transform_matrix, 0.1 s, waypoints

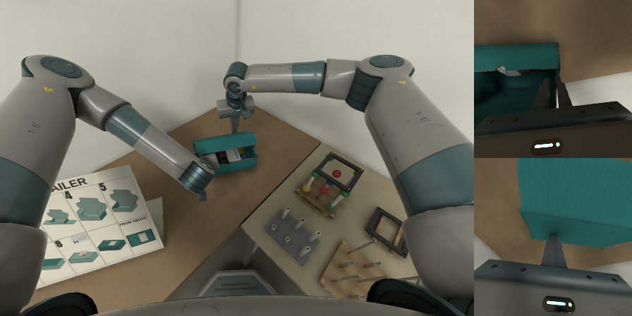R 697 -9 137, 24 5 -97, -23 97 -1, 0. L 578 136 98, 76 17 -63, -29 95 -9, 17. Base. Head -2 50. Camera 134 -2 626, 64 -2 -77, -4 -100 0
right matrix: -0.944 -0.226 0.239 0.697 -0.221 0.974 0.049 -0.009 -0.244 -0.006 -0.970 0.137; gripper: 0.000
left matrix: -0.586 -0.290 0.757 0.578 -0.247 0.953 0.174 0.136 -0.772 -0.085 -0.630 0.098; gripper: 0.017
base: 0.000 0.000 0.000
head: -0.035 0.872

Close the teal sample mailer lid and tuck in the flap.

right matrix: -0.943 -0.222 0.248 0.696 -0.216 0.975 0.053 -0.009 -0.254 -0.004 -0.967 0.137; gripper: 0.002
left matrix: -0.590 -0.287 0.755 0.570 -0.246 0.954 0.170 0.138 -0.769 -0.086 -0.634 0.104
base: 0.000 0.000 -0.001
head: -0.034 0.865
